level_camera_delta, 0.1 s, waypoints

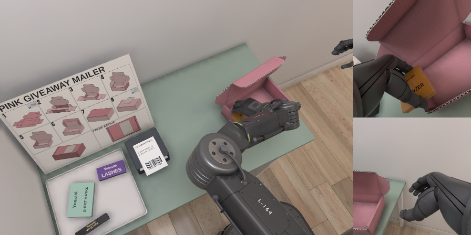R 531 737 545, -60 79 -13, -32 -8 94, 43, tips 13 11 105, 18 66 106, 3 67 106, -10 67 102, -23 68 92. L 239 845 391, 0 100 -1, 61 0 -79, 67, tips 12 2 105, 18 -79 107, 3 -76 106, -10 -76 102, -24 -78 91. Base. Camera 1738, 0 91 41, 100 0 0

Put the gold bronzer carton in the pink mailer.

R499500500501500500501t500500500m500500500r500500500l500500500 L552508546501503500485t499481501i500504501m500510499r500505500l500500500 B500501499
